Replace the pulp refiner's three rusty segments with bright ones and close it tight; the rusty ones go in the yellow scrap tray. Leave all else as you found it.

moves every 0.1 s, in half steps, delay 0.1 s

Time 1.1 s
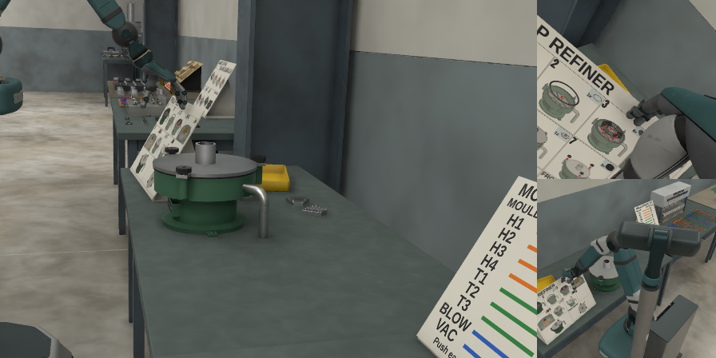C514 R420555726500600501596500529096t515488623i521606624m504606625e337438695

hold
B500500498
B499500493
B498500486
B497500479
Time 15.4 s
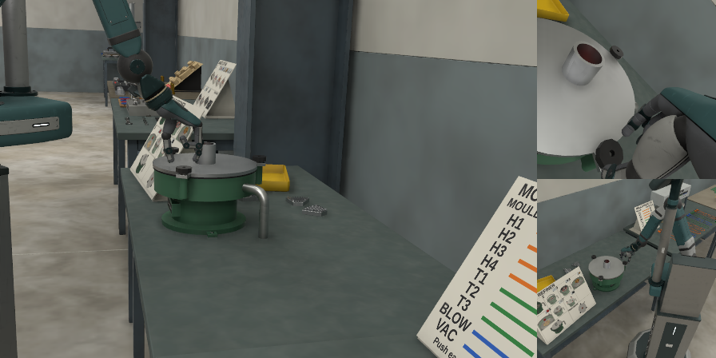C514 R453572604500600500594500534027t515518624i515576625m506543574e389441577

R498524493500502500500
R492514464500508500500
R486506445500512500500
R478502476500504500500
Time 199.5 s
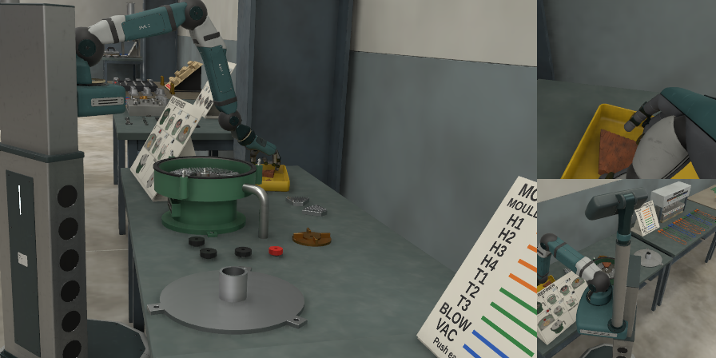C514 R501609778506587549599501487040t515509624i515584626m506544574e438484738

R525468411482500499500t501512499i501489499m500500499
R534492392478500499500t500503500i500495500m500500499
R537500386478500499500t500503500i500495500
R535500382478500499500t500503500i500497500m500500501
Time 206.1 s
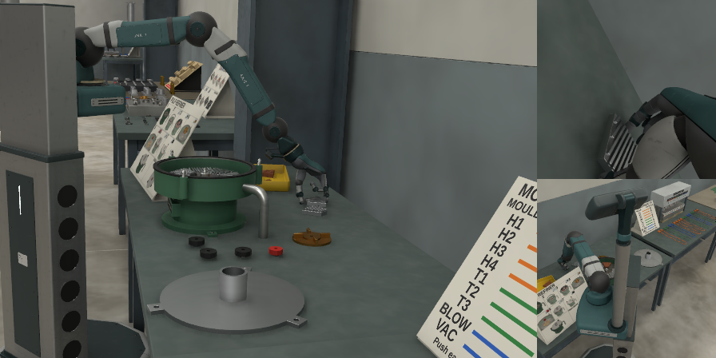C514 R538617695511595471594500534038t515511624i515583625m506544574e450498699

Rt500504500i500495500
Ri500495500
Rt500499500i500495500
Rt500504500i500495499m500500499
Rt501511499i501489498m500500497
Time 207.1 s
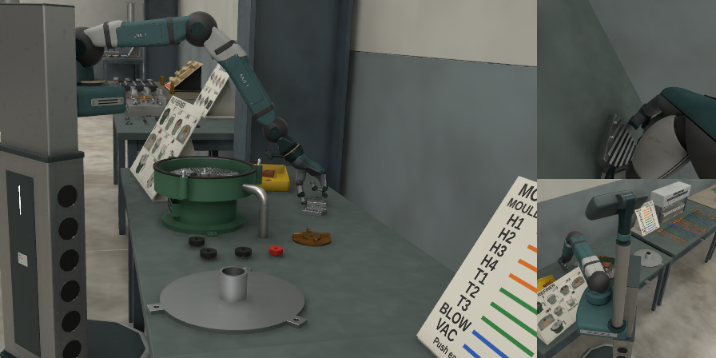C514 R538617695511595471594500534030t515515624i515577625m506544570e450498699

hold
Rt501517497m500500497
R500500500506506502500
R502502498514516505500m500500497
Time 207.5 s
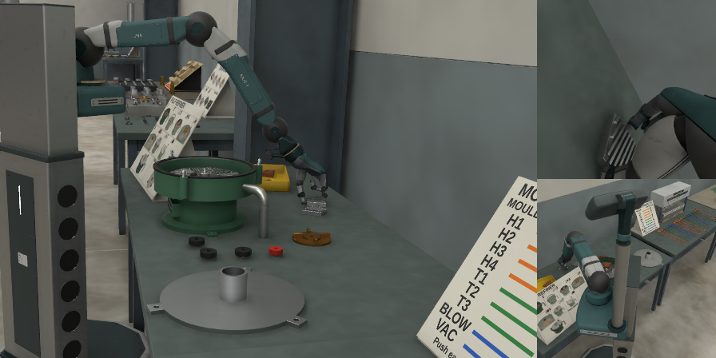C514 R538617695511595471594500534030t515515624i515577625m506544566e450498699

R502502496524530505500
R502502494532540506500
R502502494536548504500m500501498
R500502492536550502500
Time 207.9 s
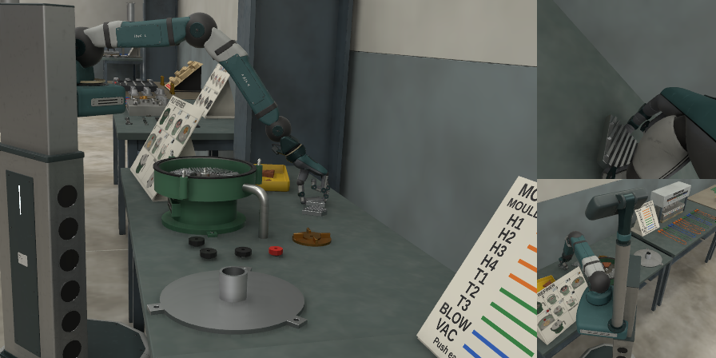C514 R538617695502599487599499511030t513515624i516577625m506544564e450499698

R498504492538552498500
R498504494538552494500
R496504494539552490500t505516498
R496506494539550488500
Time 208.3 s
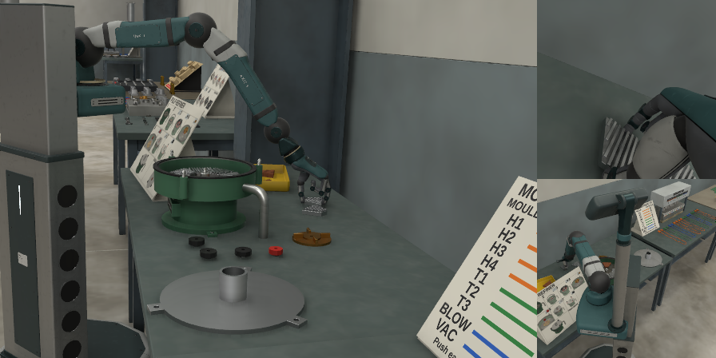C514 R538617695504599513597499475030t513516624i516577625m506545562e450499696

R494506496537548484500
R494508496535544482500
R494508498527534484500
R496506498519522487500
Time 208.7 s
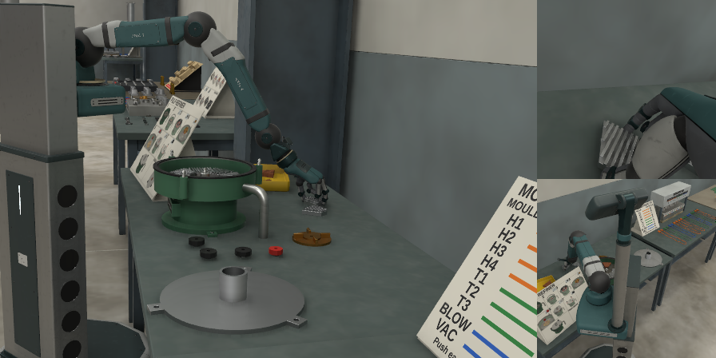C514 R538617694522592533583500445031t514515624i516577625m506545562e450498695

R498506500510512493500
hold
R500504500
hold
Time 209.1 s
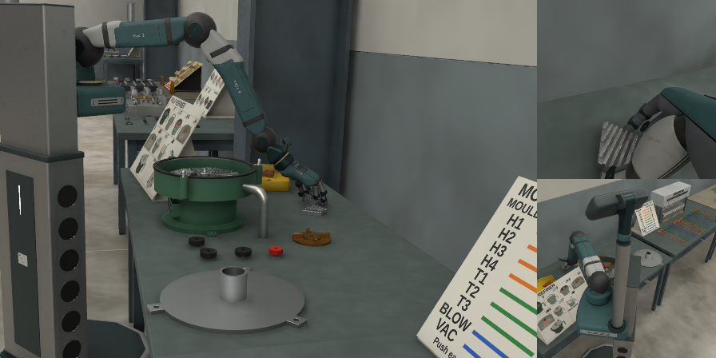C514 R537617694528588537579501439031t515515624i516577625m506545562e450498694

R500502500t503520496i501481496m500500501
R500486500t504531492i503471492
R502466500t504533491i503468491
R502430498t504534491i504467491
R498400498
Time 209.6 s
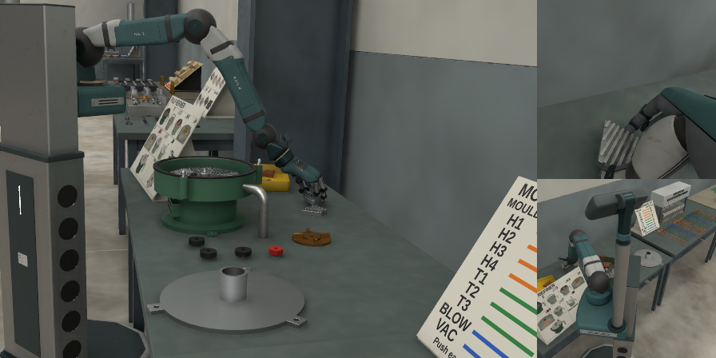C514 R538613694528588537579501439030t516516624i513577625m506545563e449496695

R490376493i506467490m500500499
R483370489500502500500
R469376476500504500500
R454392461500508500500
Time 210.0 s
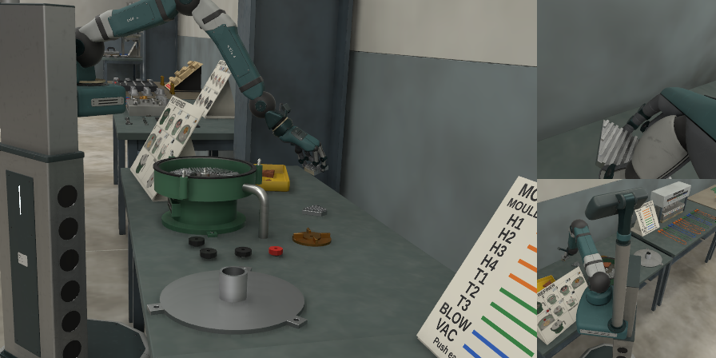C514 R535589692529588537578500438030t517516624i516576626m506545562e443477694

R439412440500512500500
R428430424500514502500
R421452413498516502500
R415468411498518502500
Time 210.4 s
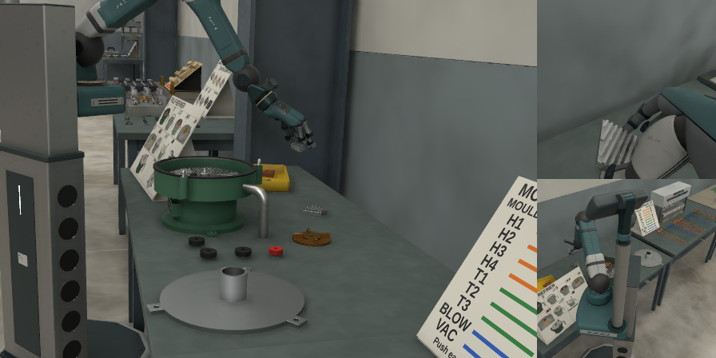C514 R522572679532588534572500431030t516516624i517576626m506545562e431459691

R409478409500520502500
R403480408500522502500
R403480406498522500500
R403478404498524500500
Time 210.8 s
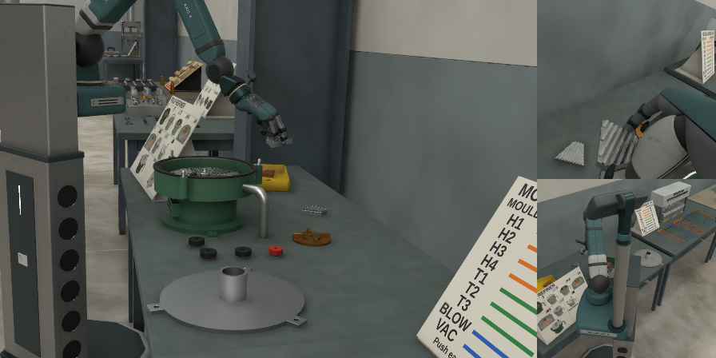C514 R504567661537589529562500421030t516516624i517576626m506545562e420450684

R406476400498526502500
R408476400500526502500
R408476400498526502500
R408484402498526502500
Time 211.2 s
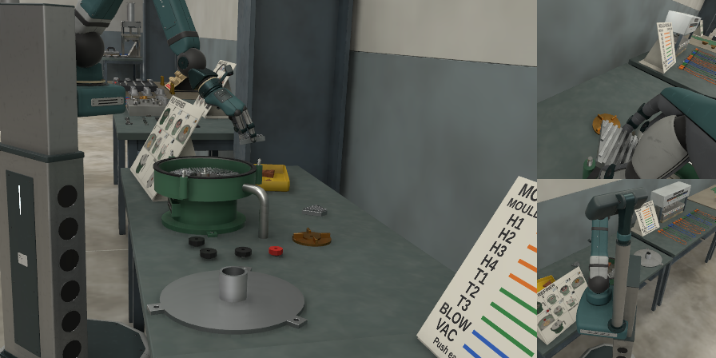C514 R485563641541589521547500412030t516516624i517576626m506545562e409444679

R411512409500526502500
R420544421500524502500
R443576441500516502500
R464590460498510500500
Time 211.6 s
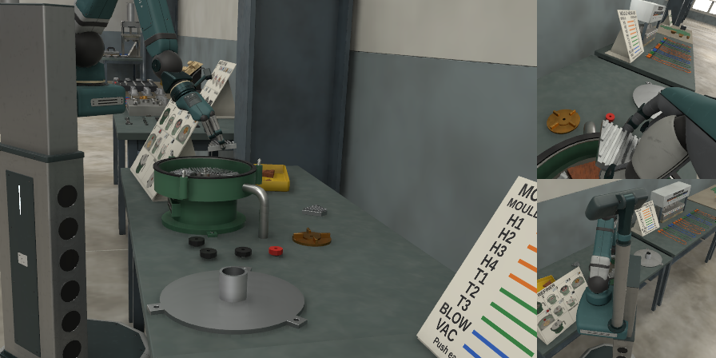C514 R469567625543589514531500405030t516516624i517576626m506545562e403443672

R481578477498506500500
R491554487
R496526496
R498508498
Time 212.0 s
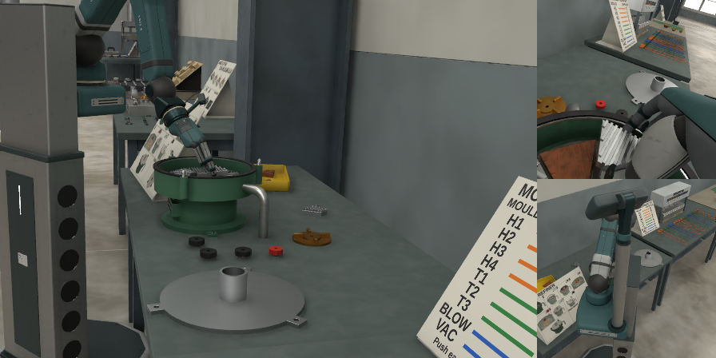C514 R466582621543589512528499404030t516516624i517576626m506545562e410453662

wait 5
R498498500
hold
hold
hold
R496508502504500504500
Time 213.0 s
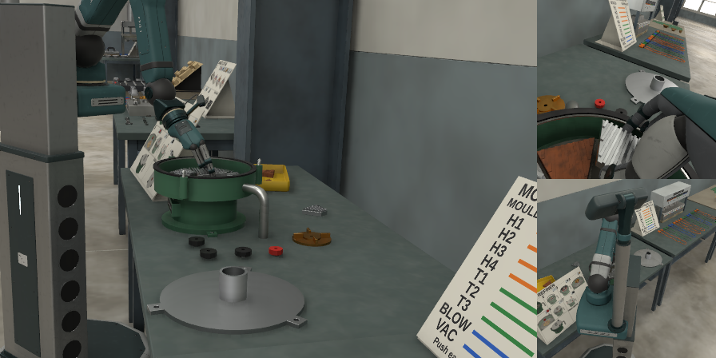C514 R466582620543589512528499404030t516516624i517576626m506545562e411454661

R494520502506500506500
R496522502504500506500
R498518500
R500516500
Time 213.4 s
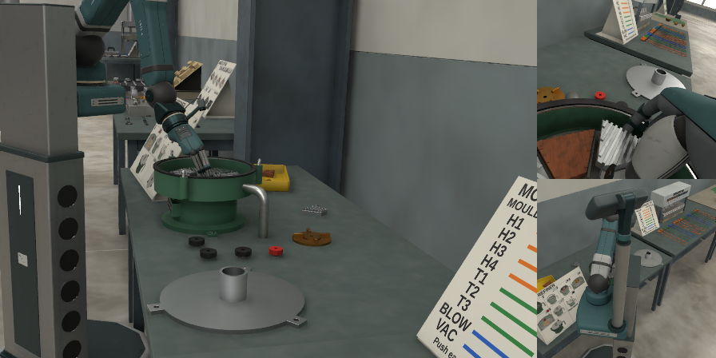C514 R465586621540590514528503404030t516516624i517576626m506545562e412456660

R500518500t502526494i501475494
R502512500502500500500t501509499i500492499
R502504502t500499500i500502500
R502504506502500500500t500498500i500504500
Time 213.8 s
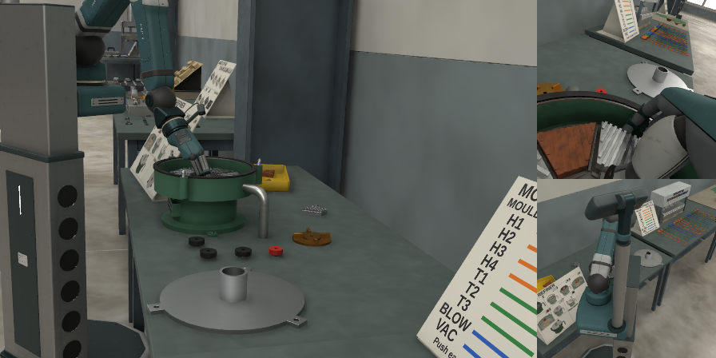C514 R465588621540591514528502404031t516514625i517576626m506545562e413458659

R502504508t500496500i500506500
R503504510t500495500i499508500m500499505
R505502512502498500500t499497500i498507500m500499506
R499500512t499500500i498506499m500501507
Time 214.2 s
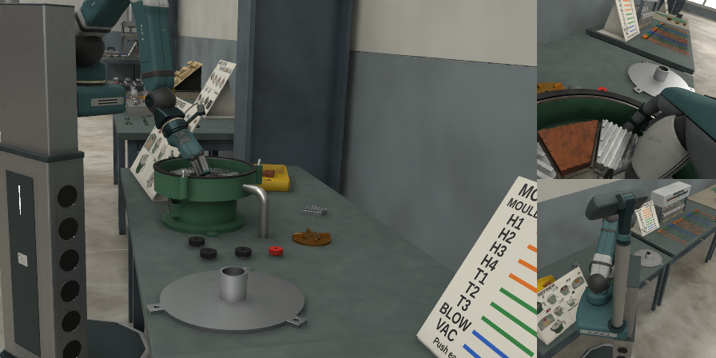C514 R465589622540590515528503404039t516510625i516583626m506544565e413458659

R493498510i499500499m500500506
R497500510i500497500m500500505
R504500508500498500500m500499504
R500502506i500496500
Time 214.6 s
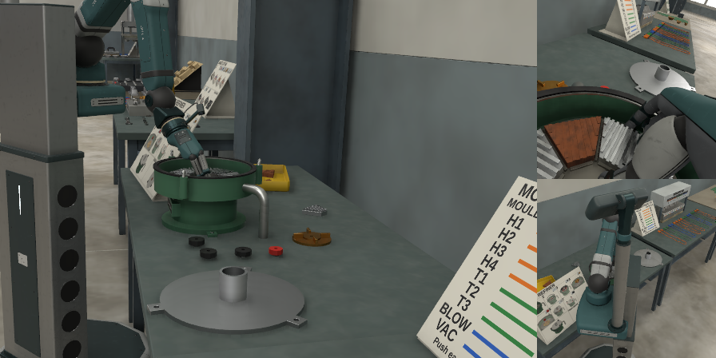C514 R465589624540590515529503404040t515510625i515586625m506544573e414457660

R494500502
R496500500i500494500
R500500498i500494500
R502496492502502500500i500493500
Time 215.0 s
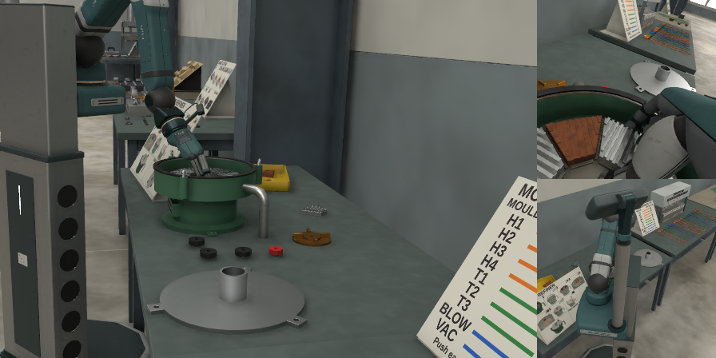C514 R464589624540591515530503405039t515510625i515586625m506543574e414457660

R503490488
R503474490500502500500
R500460496
R500460498i500501500
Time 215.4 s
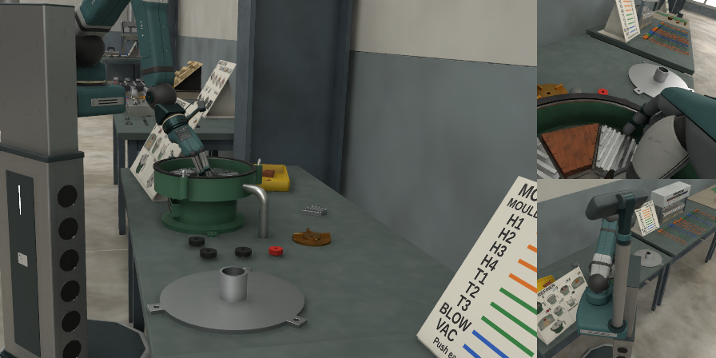C514 R465585622540590515529503404036t515510625i515580625m506543574e412456660

R500470500i500503500
R500484500
Ri500502500
hold
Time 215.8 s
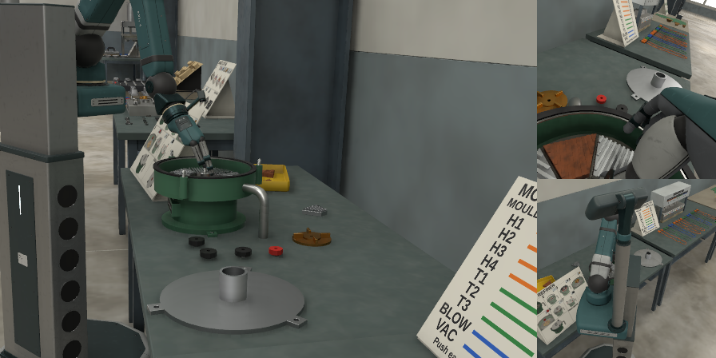C514 R465580622540590515528503404037t515511625i515582625m506543574e409451663

hold
R506500504496492504500i500501500
R514498509491482510500t500499500
R521494515485466519500i500501500
R529490522481454525500t500498500i500502500
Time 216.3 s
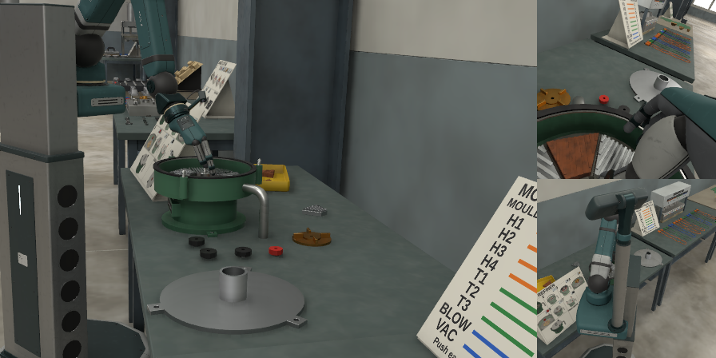C514 R466580623536592515534501406038t515510625i515583625m506543574e409451664

R535488526474444531500
R536490528472440530500i500502500
R535492526474440529500t500499500
R531492522476446527500
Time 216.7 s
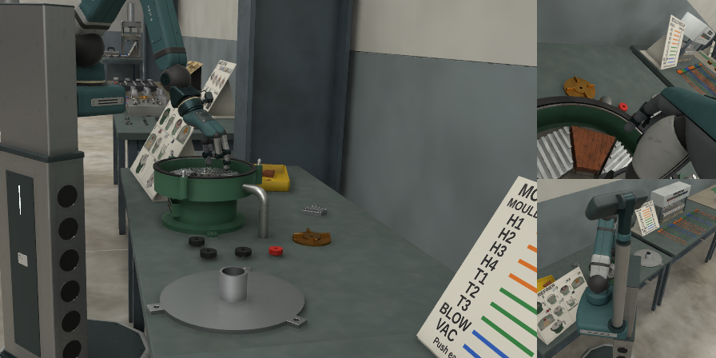C514 R471579627513599507566497425040t515509625i515585625m506543574e411450668

R523494517483460519500
R515494513489472511500
R508498508494486506500
hold
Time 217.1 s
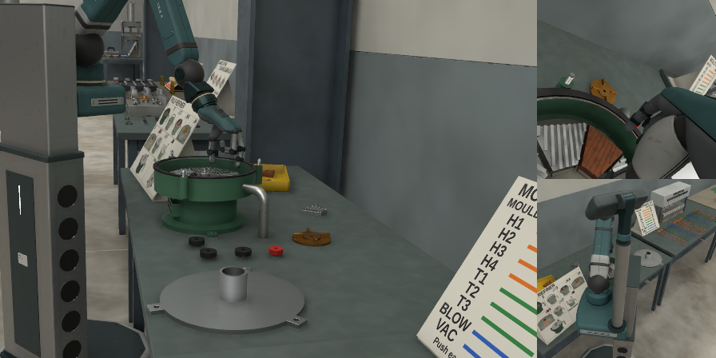C514 R475577630497600495586500449041t515508625i515585625m506543574e412449671

hold
hold
R500516500
R500532502
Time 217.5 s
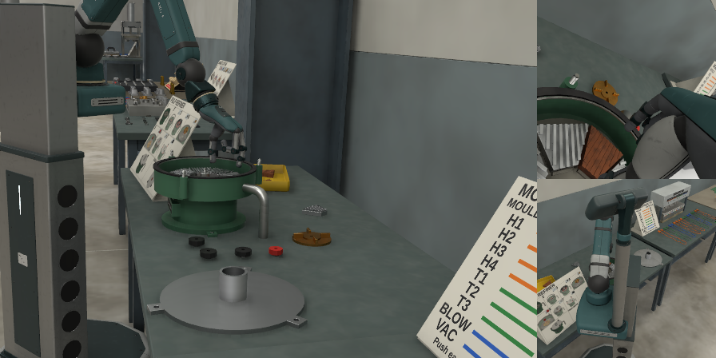C514 R476577631497600494587500451041t515508625i515585625m506543574e412449671

R500542502
R500544500
R500540500
R502534500
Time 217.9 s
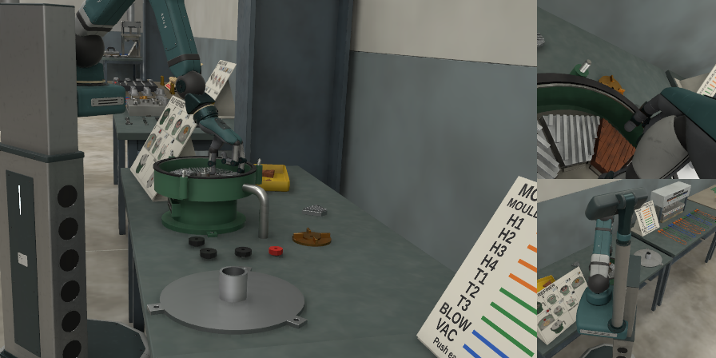C514 R476586631497600494587500451041t515508625i515585625m506543574e417454668

R502520500
hold
hold
Rt500504500i500495500
hold
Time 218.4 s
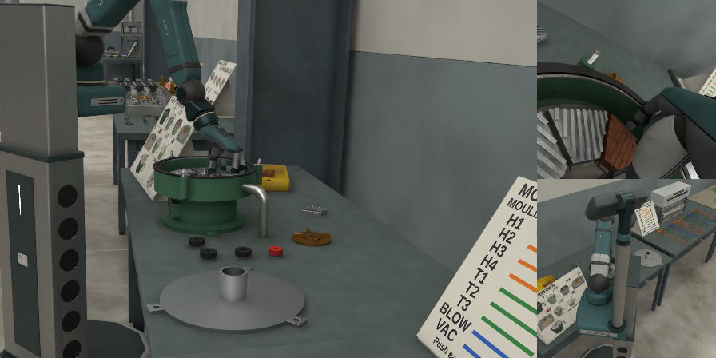C514 R476590631497600494587500451041t515508625i515585625m506543574e419457667

Ri500495500
Rt500503500i500501500
Rt500503500i500501500
Rt500503500
Rt500504500
Rt501500500i500499500
Rt501505499i501493500m500500499
Rm500500498
Rt500506499i501493499m500500497
Rt500507499i500492499
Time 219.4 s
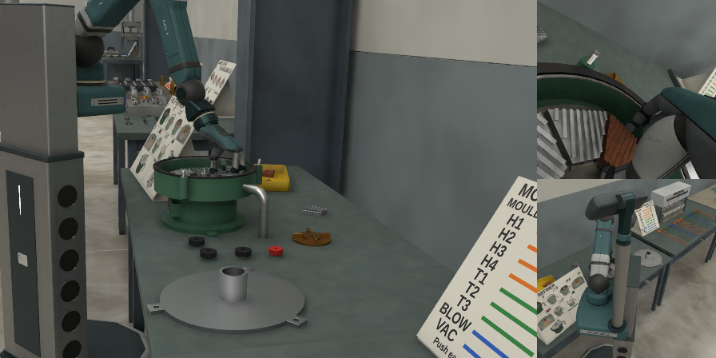C514 R476589631497600494587500451031t515516624i515580625m506543573e419457667

Rt500508499i500491499m500500498
Rt501509499i501490499
Rt501510499i501489499m500500498
Rt500512499i501488499
Rt500513499i501487499
Rt501514498i502486498m500500499
Rt501516498i502484498
R500498498t501517497i502483497m500500499
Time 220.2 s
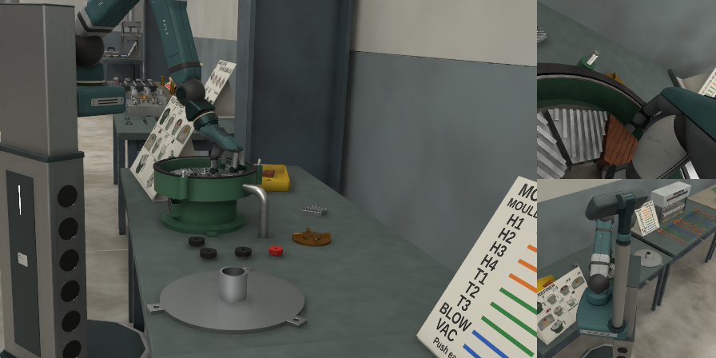C514 R476589631497600494587500451029t515517624i515579625m506544569e419457667

R500494498i501482497
R500488498t501519496i501481497m500500499
R500480500t501520496i501480497
R498470500t501521495i502479496m500501499
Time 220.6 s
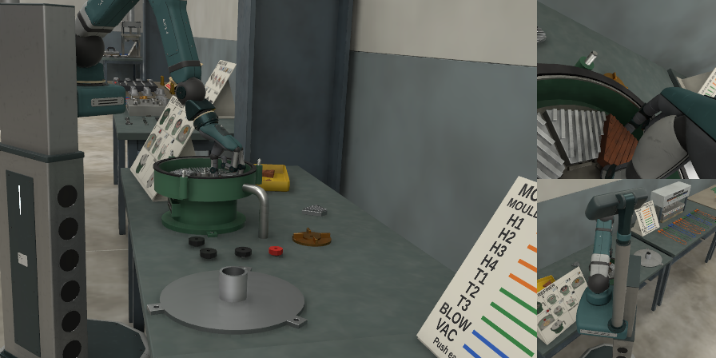C514 R476589631497600494587500451029t515517624i515579625m506544568e419457667

R498460500
R498464498t502522495i503477495m500500499
R500472498t502523495i503476495m500500499
R500484498t502524494i503475494
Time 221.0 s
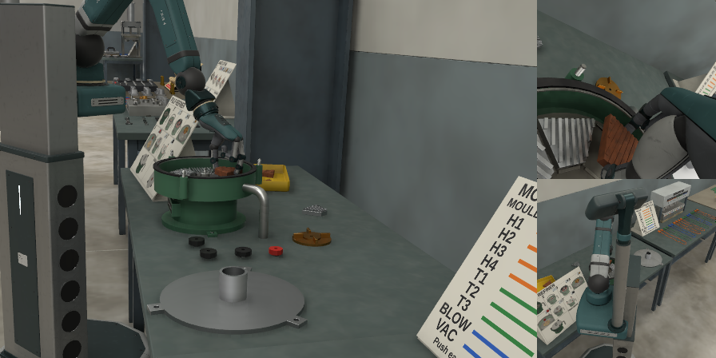C514 R476582630497600494587500451029t515518624i515579625m506544567e415452669

Rt502526494i503474494m500500499
R500498500
Rt502528493i503472493m500500498
R500496500
R500482502t502530492i503470493
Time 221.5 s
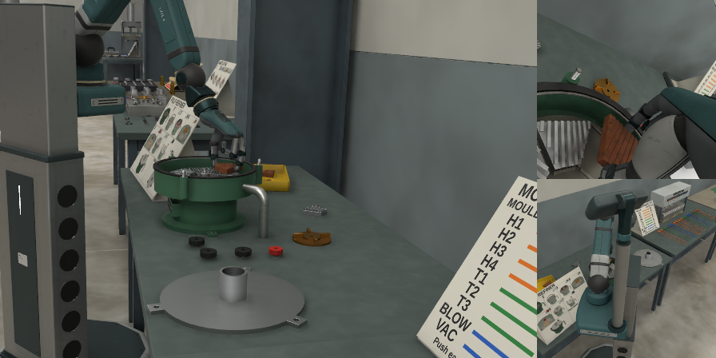C514 R476580630497600494587500451029t515518624i515578625m506544565e414451670

R500464506t502531491i504469492
R503440524500496500500
R507428547500490500500t502533491i504467491m500501499
R515446581500484500500
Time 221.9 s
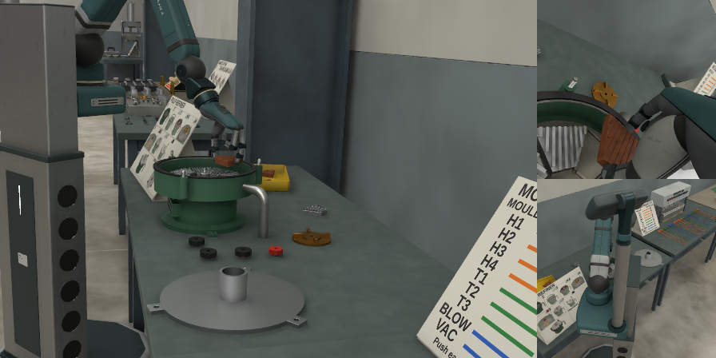C514 R476574632497600494587500452028t515518624i516578625m506544564e410447673

R520478607500478500500
R523506624500474502500
R523520628500472500500
R522528630500470500500
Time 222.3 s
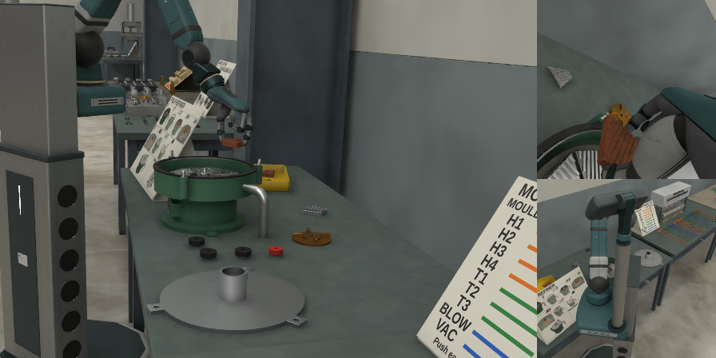C514 R479567651498600493594500465029t515518624i515578625m506545563e407442683

R524530630500470500500
R522532630502470500500
R518534631502470500500
R516530633502470500500
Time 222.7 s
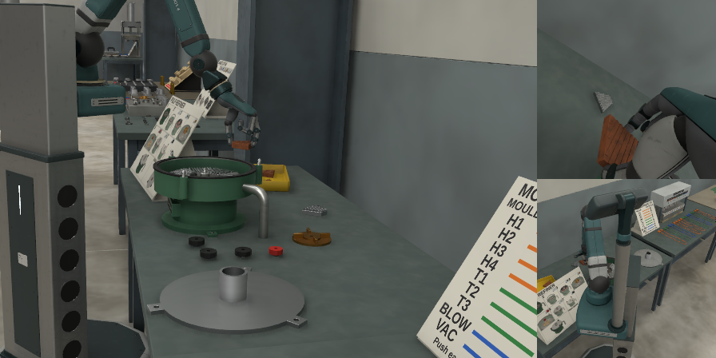C514 R484573676499600493599500485029t515518624i515578625m506545563e413444691

R516524635502470500500
R520522635502470500500
R522524636500470500500
R524526636500470498500t504533490m500500499
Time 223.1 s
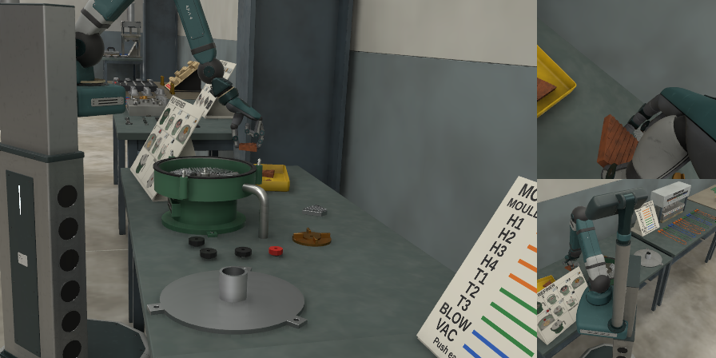C514 R487579702500600493600501507029t515518624i515578625m506545563e419447701

R522528634502472498500
R520528633502472500500
R520526629500474500500
R520526631500474498500
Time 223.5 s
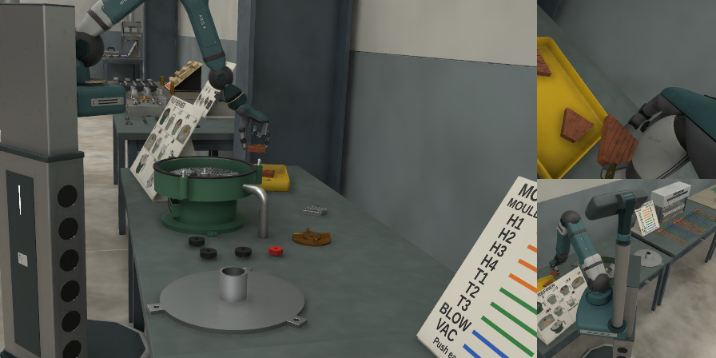C514 R492585728501600493596501527029t516518624i515578625m506545562e425453713

R520530631502476498500
R517544615502480500500
R515556589502486500500
R507556552502492498500
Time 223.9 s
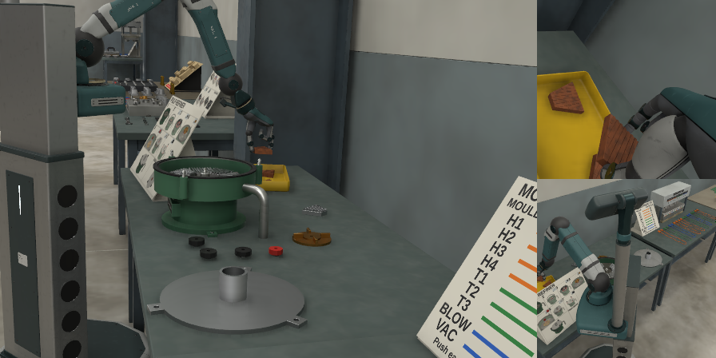C514 R496591753502600493590501543029t516518624i515578625m506545562e430462726

R501544524502496498500
R497524510
hold
hold
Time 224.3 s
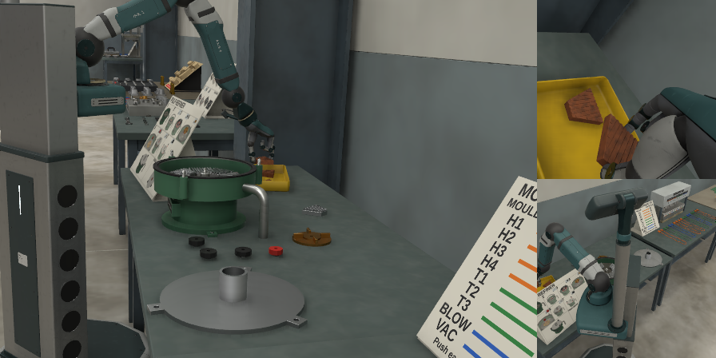C514 R497601760503600494589500546029t516518624i515578625m506545562e434470731

hold
R496514498
R494532496500500498500
R492550494502500496500
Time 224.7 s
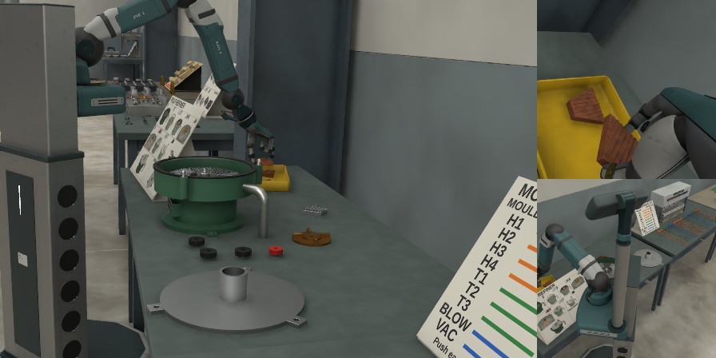C514 R497603760503600494589500546029t516518624i515578625m506545562e434471731

R494556494
R494550496t501533490
R496536498t501525494i503475494
R496518498t500509499i501491499
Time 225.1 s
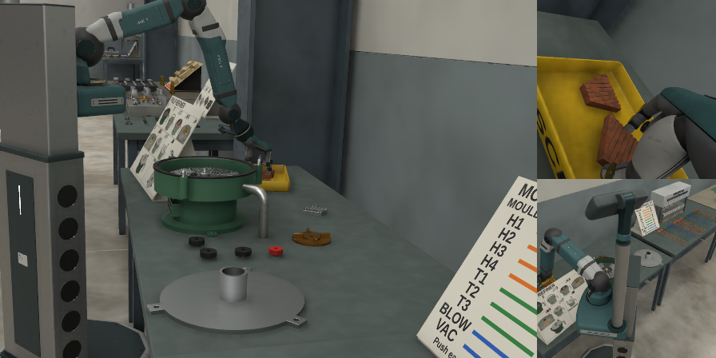C514 R496614759505600495589498546029t516518624i515578625m506545562e438479732

Rt501499500i500501500
Rt501497500i500503500
Rt501496500i500505500
R500498500500500500500t500490500i500509500m500499505
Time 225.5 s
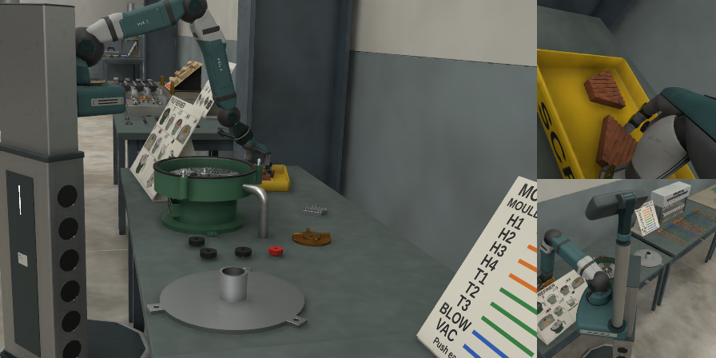C514 R495615759505600495589498546033t516515625i515581625m506545562e439481733

Rt499492500i500505500m500498507
Rt499496500i500501500m500499508
Ri500498500m500500506
Rm500500505
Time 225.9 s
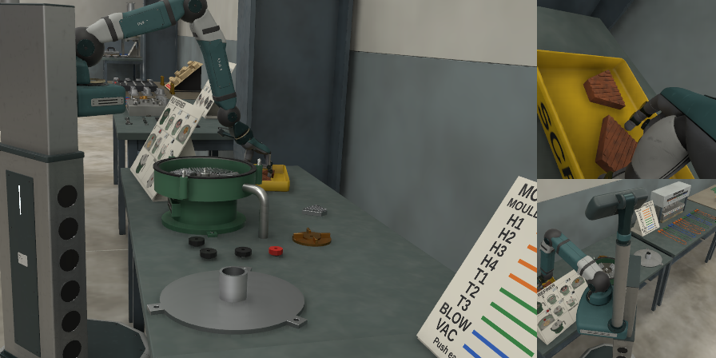C514 R495615759505600495589498546043t515507625i515586626m506543570e439481733

hold
hold
R502484500
R502464496
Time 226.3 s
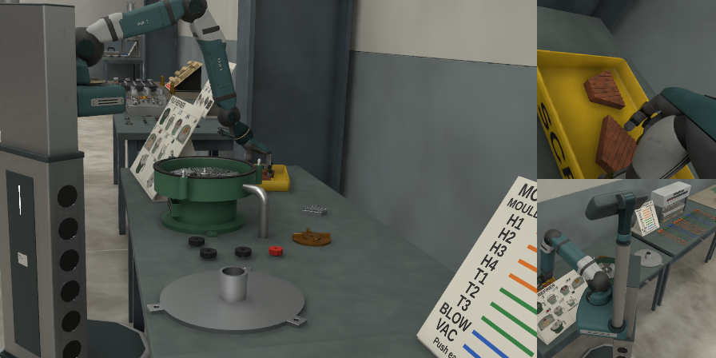C514 R495615759505600495589498546042t515508625i515586626m506543574e439481733

R505434482502506500500
R512420465504512500500i500499500
R530440432508526502500t500504500i500495500m500500499
R546474403510536505500t500500499i500501500m500500501
